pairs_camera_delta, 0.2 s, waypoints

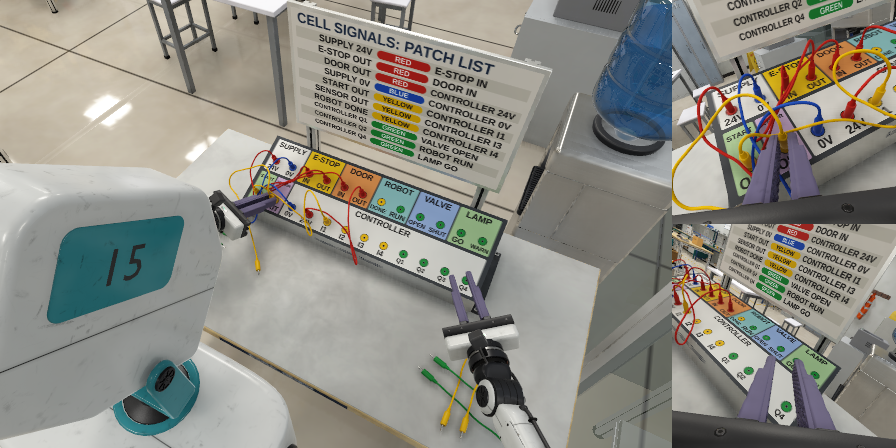R 265 119 938, -4 -67 74, 96 -24 -17, 23. L -179 -65 1190, 64 -31 70, 68 65 -34, 11. Base. Camera 981, 0 -62 -79

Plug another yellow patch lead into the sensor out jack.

R: position x=+0 y=+0 z=+0 | L: position x=-2 y=-3 z=-7 rotation rx=-0.2 ry=-0.4 rz=+0.0 grip=-11 | base forward=+0 left=+0 turn_left=+0.0
